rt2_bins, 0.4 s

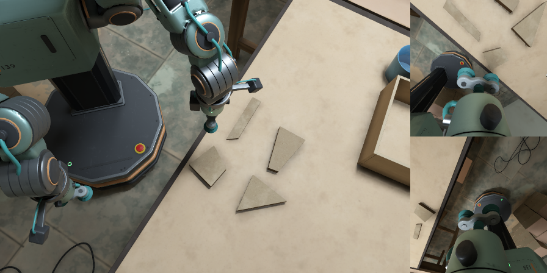R 510 76 980, 0 0 -100, 0 -100 0, 40. L 393 398 956, 0 0 -100, 96 -29 0, 40. Camera 698 298 1683, -34 10 -94, 24 97 1

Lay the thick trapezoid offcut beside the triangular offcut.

0 128 128 128 128 128 128 0 124 129 131 128 128 128 0
